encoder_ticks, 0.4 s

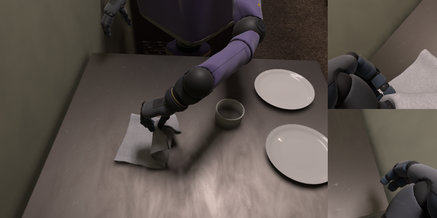R joints 45 0 -59 113 5 -114 61, 412 30 1019, 0 2 -100, 100 1 0, 83, tips 17 -11 104, 26 92 107, 7 92 107. L joints 52 47 -24 57 82 -70 -61, 592 472 995, 16 1 -99, -70 70 -10, 3, tips 17 -22 106, 26 -41 106, 7 -41 106. Torso joints 410. Camera 853 860 1596, -40 -52 -75, -77 64 -3
2558,2048,1377,3333,2103,750,2742,83,17,-11,104,26,92,107,7,92,107,2638,2588,1774,2693,2980,1256,1358,3,17,-22,106,26,-41,106,7,-41,106,410

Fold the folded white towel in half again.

2558,2048,1376,3333,2103,749,2742,83,17,-11,104,26,92,107,7,92,107,2667,2547,1751,2679,2943,1276,1378,0,21,-56,91,26,-21,93,7,-29,100,410
